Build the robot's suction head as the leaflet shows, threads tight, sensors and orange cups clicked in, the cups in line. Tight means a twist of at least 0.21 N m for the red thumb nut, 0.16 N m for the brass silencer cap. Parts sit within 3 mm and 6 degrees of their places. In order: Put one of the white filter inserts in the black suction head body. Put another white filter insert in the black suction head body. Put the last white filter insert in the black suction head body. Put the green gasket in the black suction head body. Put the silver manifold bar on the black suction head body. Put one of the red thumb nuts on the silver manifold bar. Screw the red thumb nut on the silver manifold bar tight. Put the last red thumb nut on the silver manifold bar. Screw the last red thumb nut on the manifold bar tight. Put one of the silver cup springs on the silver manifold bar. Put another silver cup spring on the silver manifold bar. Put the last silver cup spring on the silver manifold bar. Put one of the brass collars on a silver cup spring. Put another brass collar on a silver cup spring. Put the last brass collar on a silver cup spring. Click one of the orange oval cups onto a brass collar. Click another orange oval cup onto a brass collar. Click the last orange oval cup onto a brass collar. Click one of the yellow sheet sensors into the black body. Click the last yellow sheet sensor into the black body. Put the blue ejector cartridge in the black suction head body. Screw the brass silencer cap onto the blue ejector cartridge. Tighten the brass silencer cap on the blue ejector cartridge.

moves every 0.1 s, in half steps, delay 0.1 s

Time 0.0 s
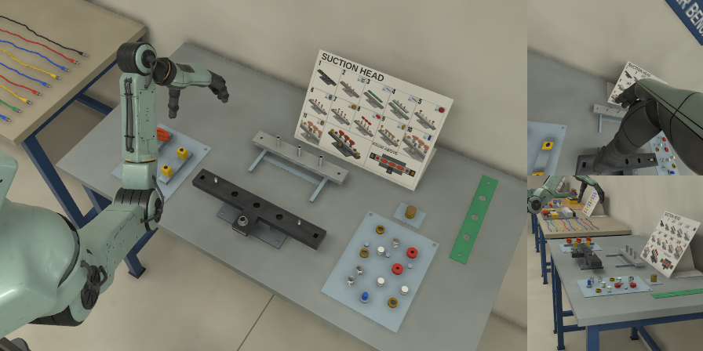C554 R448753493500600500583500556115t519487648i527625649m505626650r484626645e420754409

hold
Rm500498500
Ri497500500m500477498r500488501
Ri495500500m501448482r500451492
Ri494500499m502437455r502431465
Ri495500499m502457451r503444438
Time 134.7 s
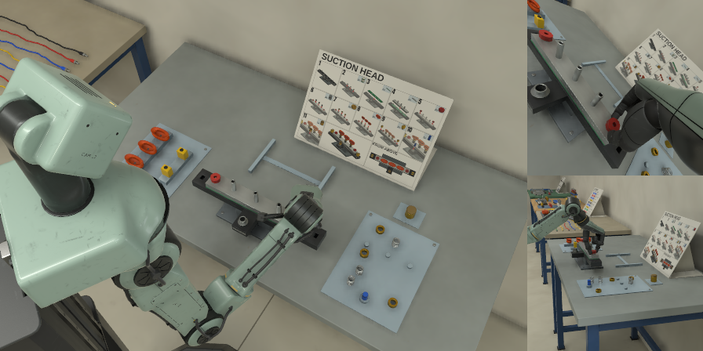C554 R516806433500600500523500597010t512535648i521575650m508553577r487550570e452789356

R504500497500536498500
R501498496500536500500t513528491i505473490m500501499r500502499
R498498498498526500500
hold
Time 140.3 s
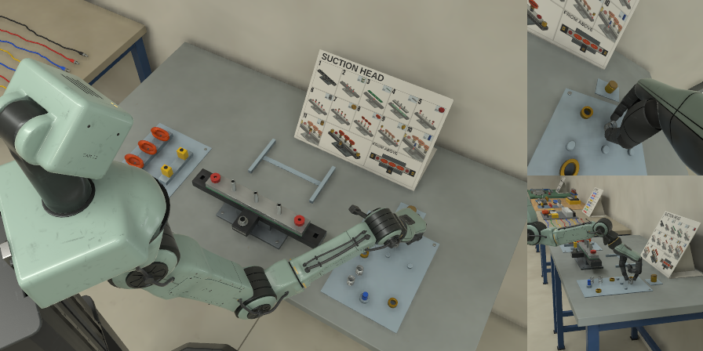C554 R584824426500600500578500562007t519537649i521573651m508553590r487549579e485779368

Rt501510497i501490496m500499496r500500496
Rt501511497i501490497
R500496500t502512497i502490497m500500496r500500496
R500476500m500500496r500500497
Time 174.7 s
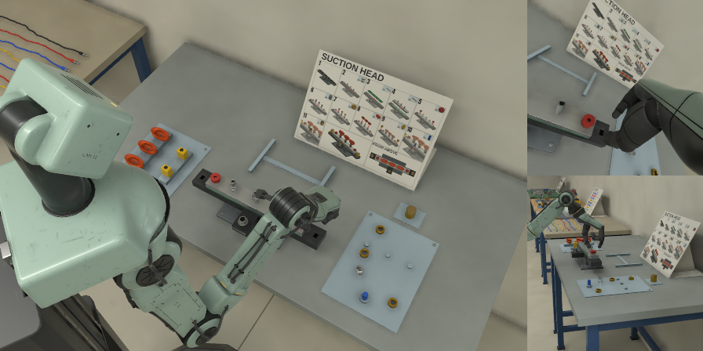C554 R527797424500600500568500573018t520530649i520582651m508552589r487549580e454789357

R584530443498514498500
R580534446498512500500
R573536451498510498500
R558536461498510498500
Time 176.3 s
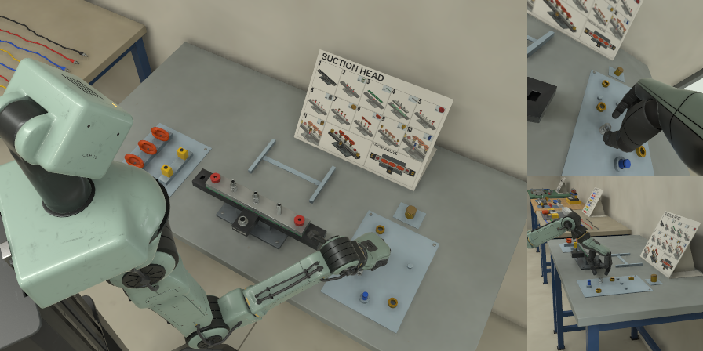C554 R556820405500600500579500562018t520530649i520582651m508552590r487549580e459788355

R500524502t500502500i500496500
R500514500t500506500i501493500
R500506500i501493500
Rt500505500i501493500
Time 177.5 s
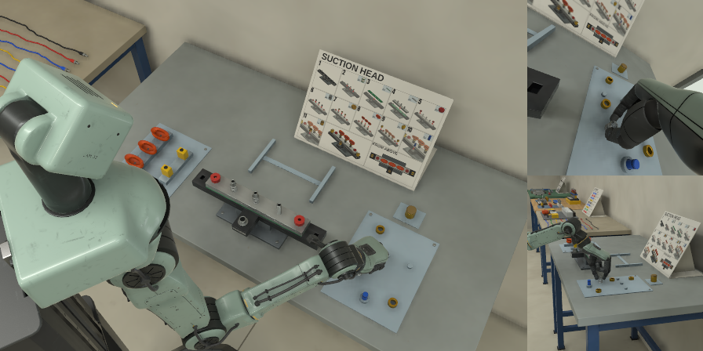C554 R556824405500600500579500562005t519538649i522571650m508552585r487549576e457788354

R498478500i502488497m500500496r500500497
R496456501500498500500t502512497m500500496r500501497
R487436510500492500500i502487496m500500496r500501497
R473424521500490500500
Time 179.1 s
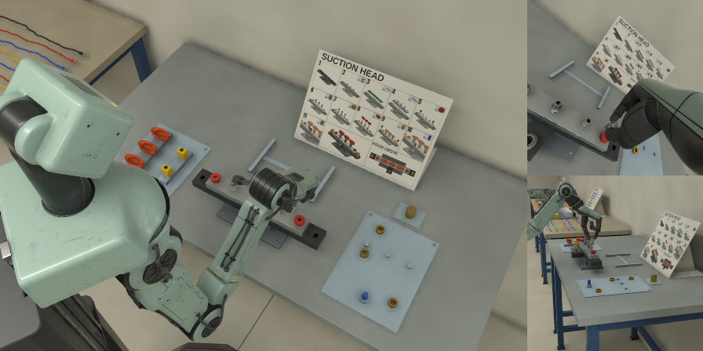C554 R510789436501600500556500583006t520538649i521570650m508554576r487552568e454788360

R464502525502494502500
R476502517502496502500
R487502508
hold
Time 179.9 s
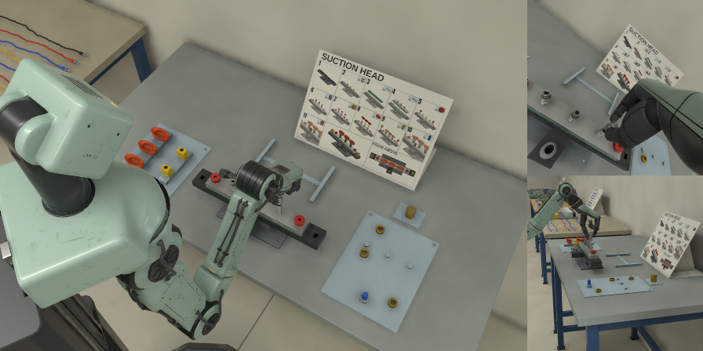C554 R502789441500600500553500585006t520538649i521570650m508554576r487552568e452788361

R498530500
R500530500
R500532500
R500530500
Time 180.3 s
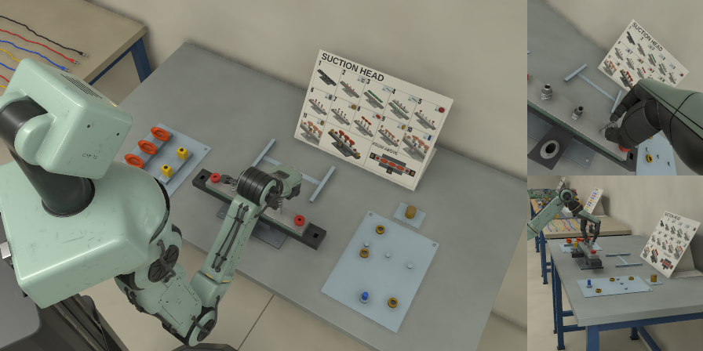C554 R502796442500600500553500585006t520538649i521570650m508554576r487552568e450789357

R500526500
R500522500
R500518500
R500514500
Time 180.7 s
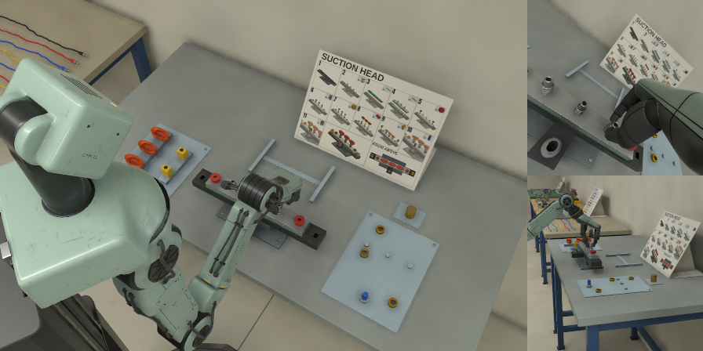C554 R502802442500600500553500585006t520537649i521570650m508554576r487552568e448789354

hold
hold
hold
Rt502510498i501492498
R500498500t501503499i501497499
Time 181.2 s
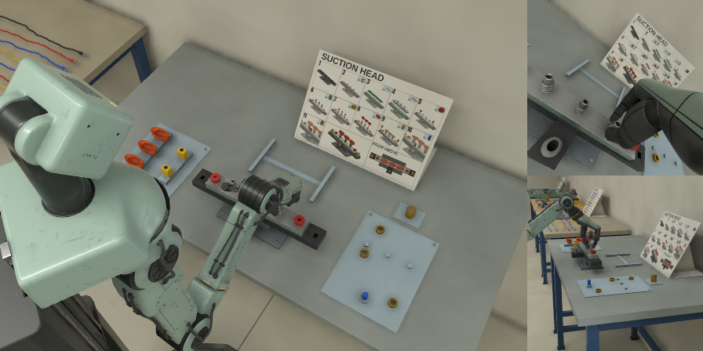C554 R502803442500600500553500585006t520537649i521570650m508554576r487552568e447789353

Rt500499500i500501500
hold
Rt500499500
R500496500i500501500
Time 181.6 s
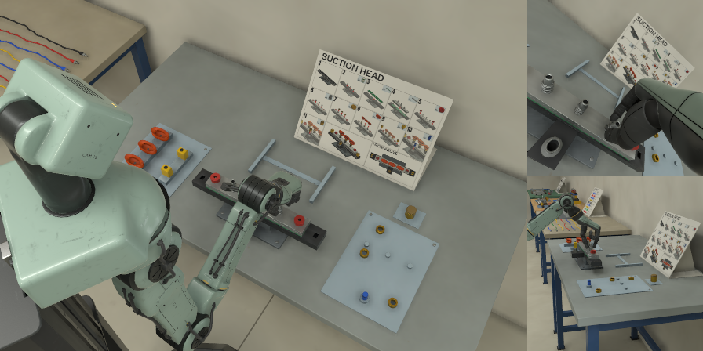C554 R502803442500600500553500585008t520536649i521572651m508554576r487552568e447789353

R500484500t500497500i499503500
R500470500t500494500i498509499m500498503r500499503
R500466500t500493500i499509499m500499504r500498507
R500470500t500497500m500499509r500497508
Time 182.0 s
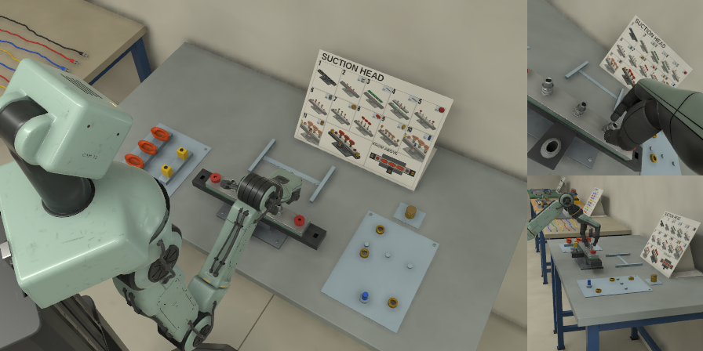C554 R502799442500600500553500585013t519532649i521576650m508554577r487551569e448789355

R500484500t500501500m500501506r500499506
R500494500t500501500m500500503r500499505
Rt500501500m500500503r500500503
Rr500500502
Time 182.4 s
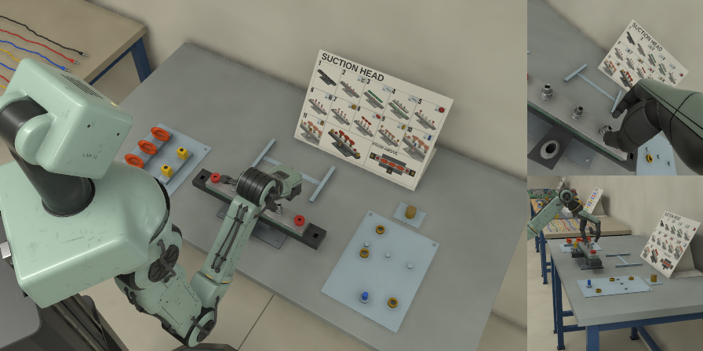C554 R502795442500600500553500585019t519530649i520582650m508553584r487549578e450789357

hold
Rt500496501i499506502m500500502
Rt500483502i499519502
Rt500469501i499533500m499500502
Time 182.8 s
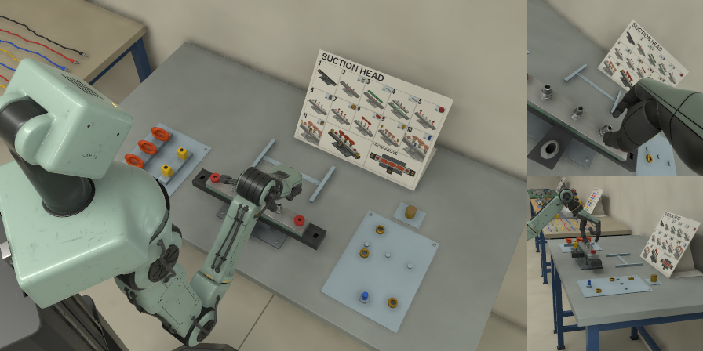C554 R502795442500600500553500585023t519528650i520587651m508553588r487549579e450789357

Rt500466498i500533497
Rt500474496i500521496m500500501
Ri501508498
hold
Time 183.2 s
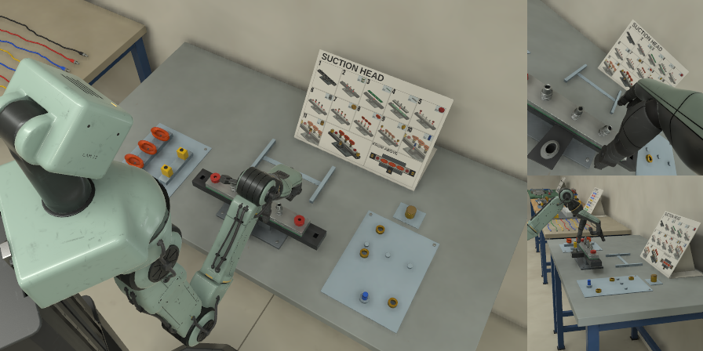C554 R502795442500600500553500585079t519490648i519622649m508553589r487549579e450789357

Ri500503499
hold
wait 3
R516504486500502500500t500508502i500497501
R534510470500506500500t500511501i500494501
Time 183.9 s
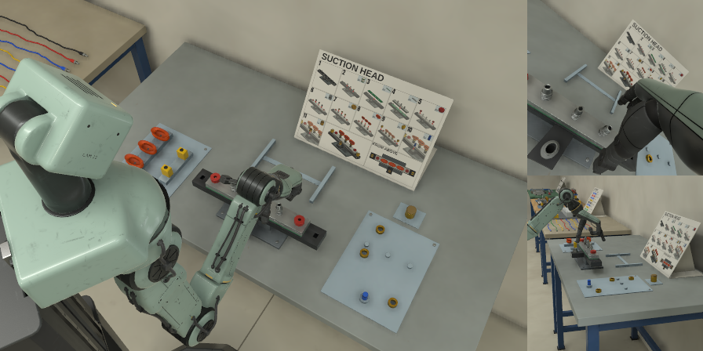C554 R502795442500600500553500585083t519487647i519625649m508553589r487549579e450789357

R550514458500508500500t500513501i500491501
R561516448500510500500t500511500i500491500
R571518439500512500500t500511500i500491500
R575518437500514500500t500510499i500491500
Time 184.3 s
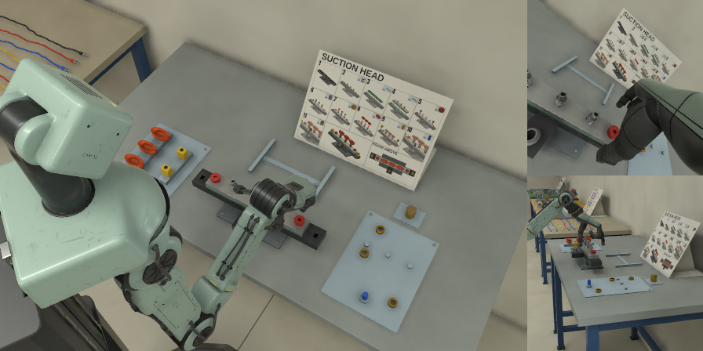C554 R515799431500600500558500581060t519503649i520613650m508553589r487549579e449789354

R577518436498514500500t500510494i500490499
R577516436498512498500t501510487i500490494
R577516436498512498500t502510483i501490488
R577516436498514498500i502491484
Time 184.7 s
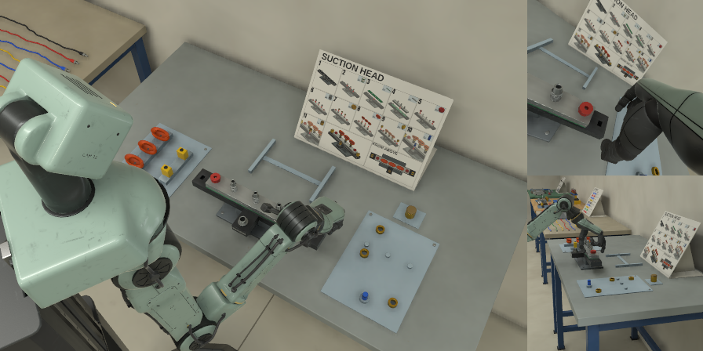C554 R530802419499600500565500576041t520516642i520600648m508553589r487549579e451789354

R577516436498514498500t501506493i502491487
R577518436500514500500t501507497i502491493
R577520436498514500500t500503498i499501502
R577522436498512498500t500504499i499500502m500500497r500500498
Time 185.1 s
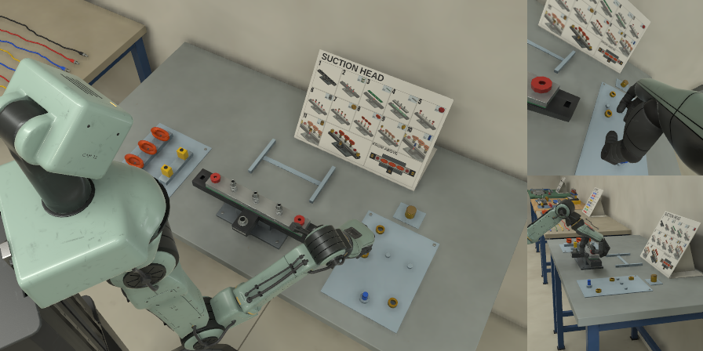C554 R547806405499600501573500569025t522526629i522587630m508553589r487549579e457788354

R577524438498512498500t500497500i500497499m500500501r500500501
R573526439498514498500t501500500i501498497m500500501r500500501
R566528444498512498500t500501500
R559530451498510498500t500499500i500499499
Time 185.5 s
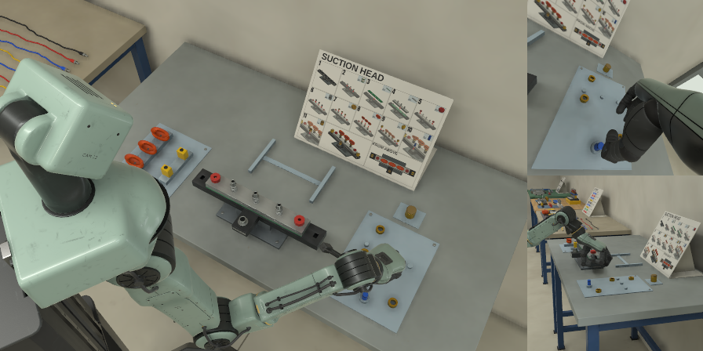C554 R564811391499600500579500561024t522526628i522585631m508553589r487549580e465787354

R548530460498510498500t500501500i501496499m500500499r500500499
R538528469498508498500i500499500m499500500r500499500
R525524479500506498500t500501500i500499500m500499500r500499500
R516518488t500504500i500497500m500500498r500500498
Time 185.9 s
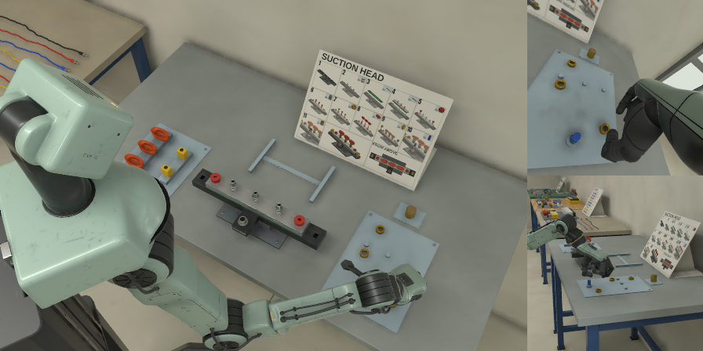C554 R575818381499600500583501556021t522528628i523583630m508553589r487548579e471786352

R509510493t500500501i500500501m501500500r500501500
Rt500500501m500500501
Rt500499500r500500501
hold
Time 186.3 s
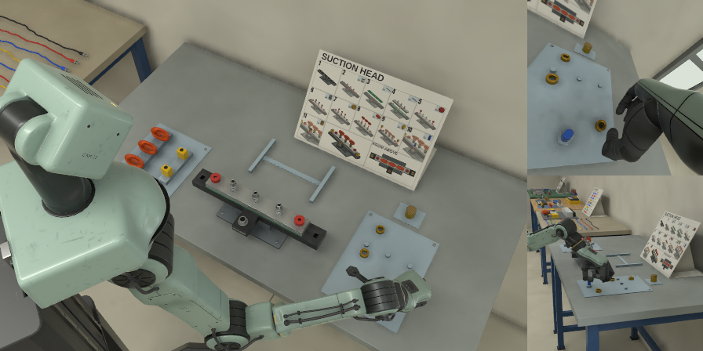C554 R578821379500600501584500555020t522529629i523583631m508552589r487549579e472785352

R498502502
R495518507
R492534513
R494540513
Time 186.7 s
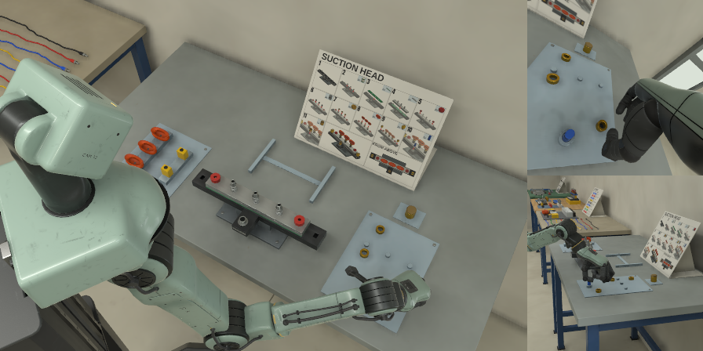C554 R577822380500600500584500555020t522529629i523584631m508552590r487548580e471786352

R495540507
R497532504
R498524502t500502500i500498500
R500514500t500505500i501495500
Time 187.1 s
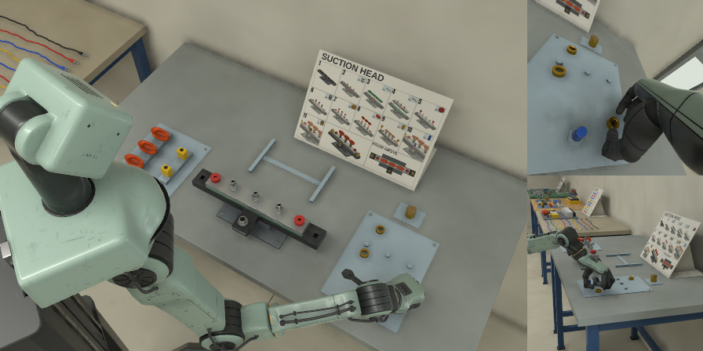C554 R576831382500600500584500555020t522529629i523584631m508552590r487548580e469786352

Ri501495500
Ri501495500
R500500500t500502500i500495500
Ri500495500
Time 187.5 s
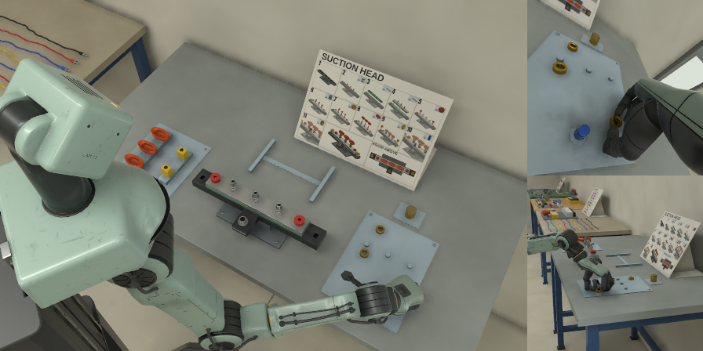C554 R576832382500600500584500555013t522533629i524578631m508552590r487548580e468786352

Rt500502500i500498500
Rt500500499i500498499
Rt501502498i501496497m500500497r500500498
Rt500505498i501494497m500500496r500500496
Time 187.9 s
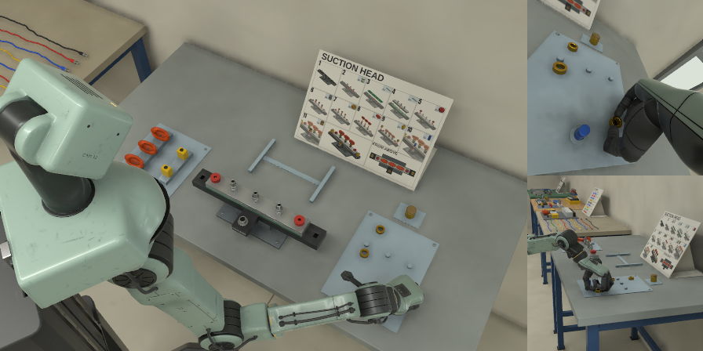C554 R576832382500600500584500555010t522534629i524575631m508552590r487548580e468786352

Rt500505498m500500496
R500496500t500506498i501493498m500500496r500500496
R500478500m500500496r500500497
R500456502m500500496r500500497
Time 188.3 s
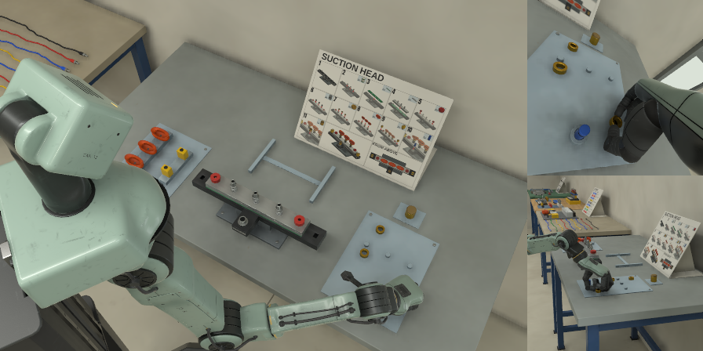C554 R576832382500600500584500555009t522536628i524575630m508552584r487548575e468786352

R491434507500498502500m500500496r500501497
R480422515500494502500
R460424531500492500500m500500497r500501497
R442434545500492500500
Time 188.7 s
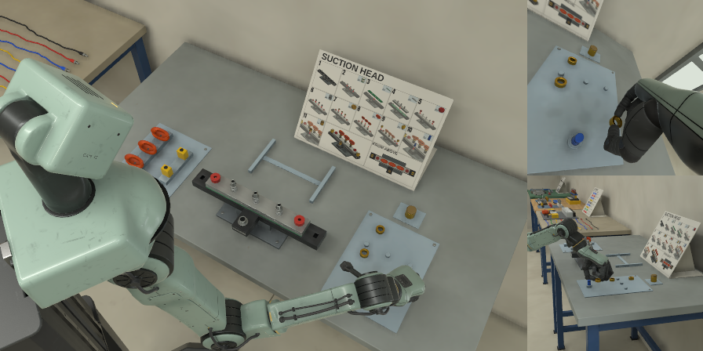C554 R574819383500600500583500556008t523536628i524574631m508552579r487549571e469786353

R430444553500490502500m500501497r500501497
R426452559500490502500
R423460560500490502500
R421466560500490502500
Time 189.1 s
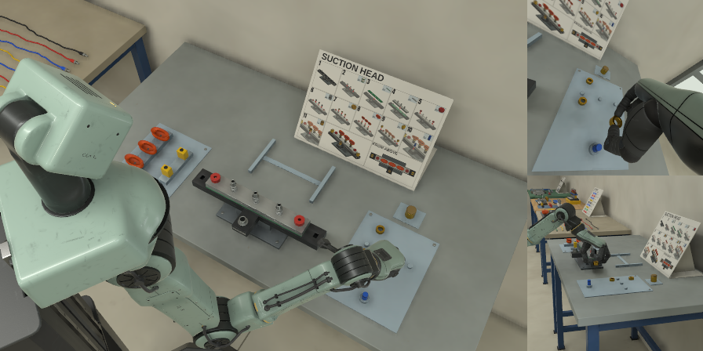C554 R559806394501600500579499561009t523536628i524574631m508553576r487550568e463787354

R419472562500490502500
R417474562502490502500
R419476564502490502500
R417480564501490504500
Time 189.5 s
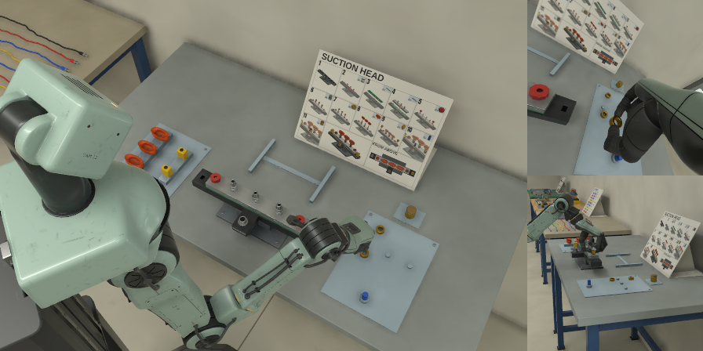C554 R542799408501600500574499567009t523536628i524574631m508553576r487551567e456788355

R417484564502490502500
R417486564500490502500
R417486564500490502500
R417488566502490502500
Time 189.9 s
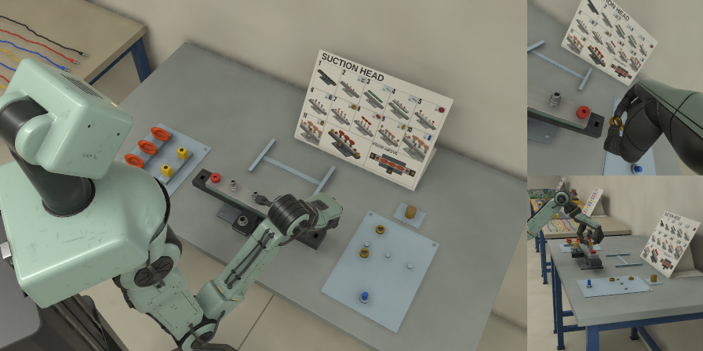C554 R524795421501600499569500572009t523536628i524574631m508553576r487551567e451789355

R417490564502490502500
R417494564502490502500
R417496564502490502500
R417498564502490502500
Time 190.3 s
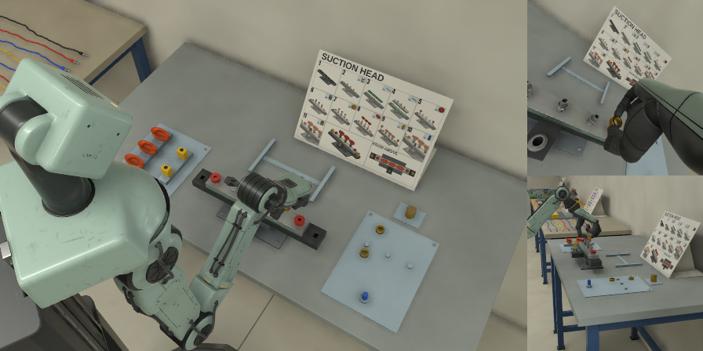C554 R505793435501600500564500577009t523536628i524574631m508553576r487551567e449789355

R417500564500490502500
R419502564500490502500
R425506561502490502500
R433510552502490502500
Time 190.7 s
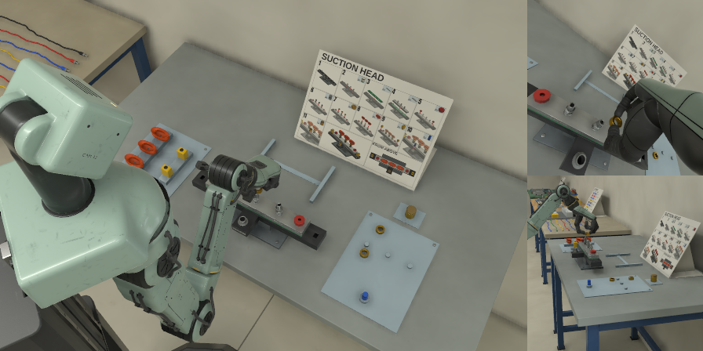C554 R487793449501600499559500581009t523536628i524574631m508553576r487551567e448789360

R444514543502492500500
R455514534502494500500
R467514524
R478512517502498502500
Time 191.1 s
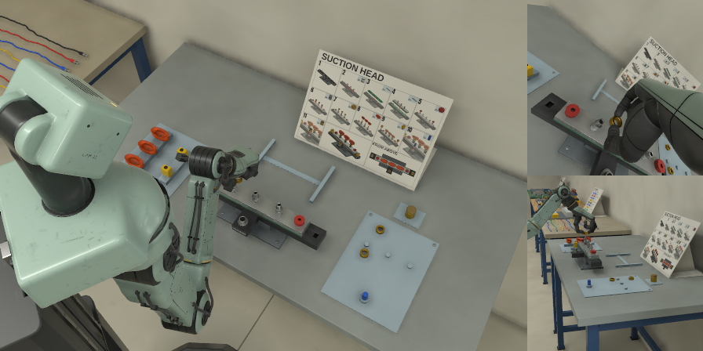C554 R474795459501600500554500584009t523536628i524574631m508553576r487551567e447788363

hold
R498502502
Rt500504499i501492496m500501500r500501500
hold
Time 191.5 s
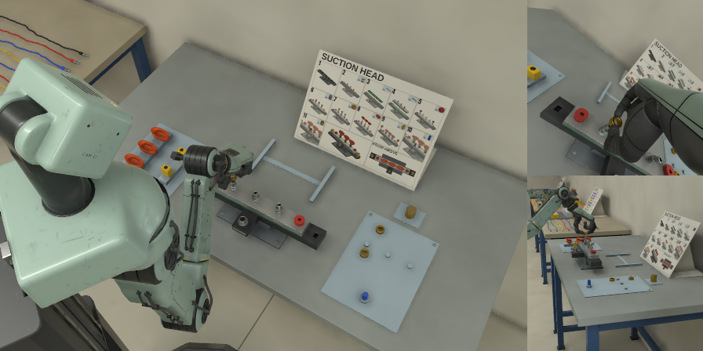C554 R470797461500600500553500585009t523536628i524574631m508553576r487551567e447788363

hold
R500510498
R500520498
R500524498
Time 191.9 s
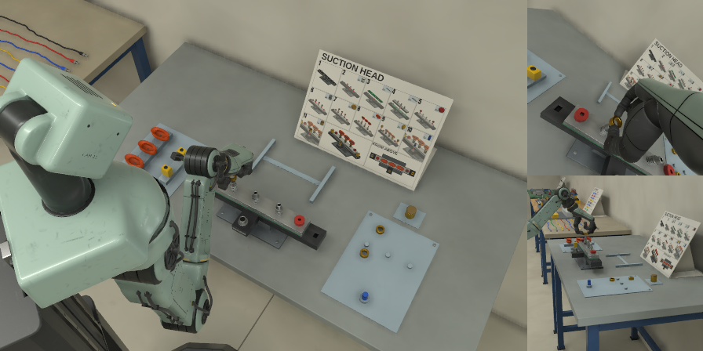C554 R470798461500600500553500585009t522536629i524574631m508554576r487551567e447788362

R500522498
R500518500
R500514500
R500508500
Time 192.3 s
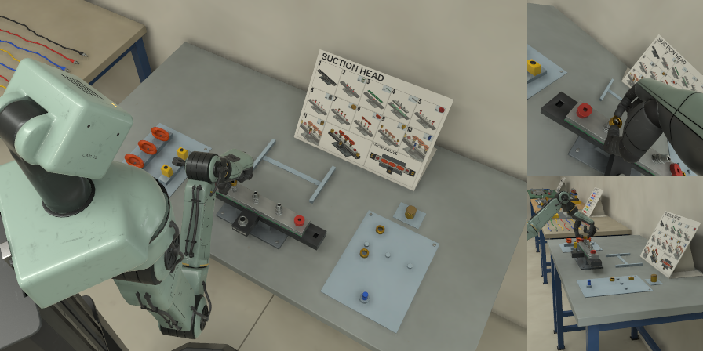C554 R470803461500600500553500585009t522536629i524574631m508554576r487551567e446789359

hold
hold
Rt500504498i501494497
R500498500t500501499i500498499
Rt500499500i500501500
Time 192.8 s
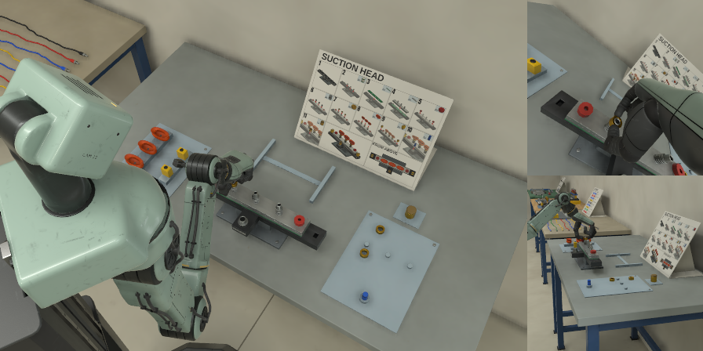C554 R470804461500600500553500585010t522536629i524574631m508554576r487551567e446789359

hold
Rt500499500
R502496500t500499500i500501500
R504478499t500496500i500503499
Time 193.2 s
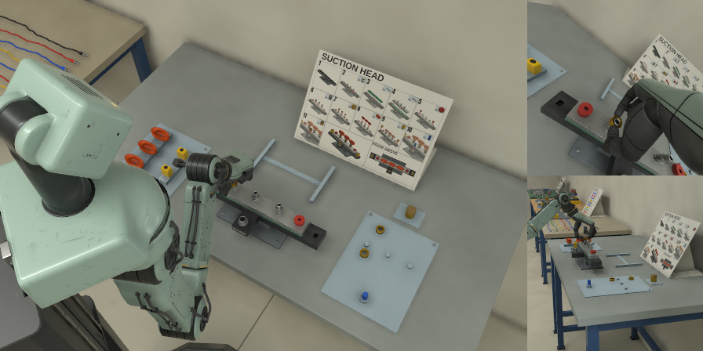C554 R471803461500600500553500585012t522534629i523576631m508554576r487551567e446789359

R513460496t500492500i499508499m500499504r500499503
R544462490498496500500t500494500m500498508r500497507
R577472484498494500500t500499500m500498509r500497508
R598484477500494500500i500501500m500500507r500499507
